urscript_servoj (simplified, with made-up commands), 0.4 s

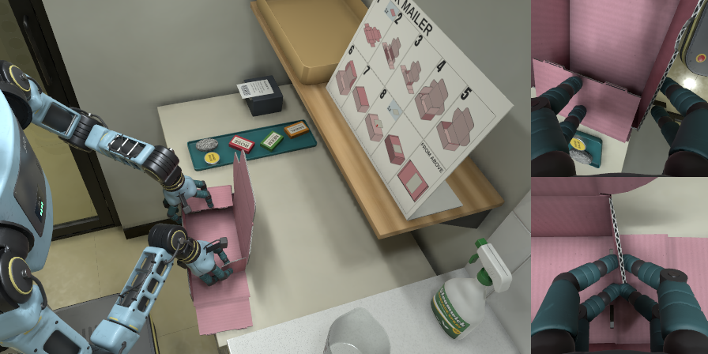R joints 13 21 -49 107 -5 -82 148, 462 -102 833, 54 -9 -84, -13 -99 2, 0, tips 19 -7 129, 19 7 130, -19 6 130, -19 -6 129. L joints 21 22 -48 113 17 -100 58, 426 90 874, 28 3 -96, -95 -11 -29, 78, tips 19 47 131, 19 -47 131, -19 -47 131, -19 46 131. Torso joints 762. Base. Camera 340 -638 1906, 24 58 -78, 95 -31 6
right: servoj([0.2183, 0.3683, -0.8516, 1.8710, -0.0928, -1.4376, 2.5889])
right: rq_move(255)
right: set_thumb([0.019, -0.007, 0.129])
right: set_index([0.019, 0.007, 0.130])
right: set_middle([-0.019, 0.006, 0.130])
right: set_ring([-0.019, -0.006, 0.129])
left: servoj([0.3635, 0.3765, -0.8344, 1.9638, 0.2902, -1.7476, 1.0096])
left: rq_move(77)
left: set_thumb([0.019, 0.047, 0.131])
left: set_index([0.019, -0.047, 0.131])
left: set_middle([-0.019, -0.047, 0.131])
left: set_ring([-0.019, 0.046, 0.131])
set_torso([0.762])
set_base([0.000, 0.000, 0.0000])

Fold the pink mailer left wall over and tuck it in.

right: servoj([0.1957, 0.3873, -0.8767, 1.8741, -0.1542, -1.3885, 2.6323])
right: set_thumb([0.019, 0.001, 0.125])
right: set_index([0.019, -0.007, 0.123])
right: set_middle([-0.019, -0.007, 0.123])
right: set_ring([-0.019, 0.007, 0.122])
left: servoj([0.2737, 0.6113, -0.6094, 2.2216, 0.5737, -1.6832, 0.8522])
left: rq_move(81)
left: set_thumb([0.018, 0.046, 0.131])
left: set_index([0.019, -0.046, 0.131])
left: set_middle([-0.019, -0.046, 0.131])
set_base([0.000, 0.000, 0.0007])
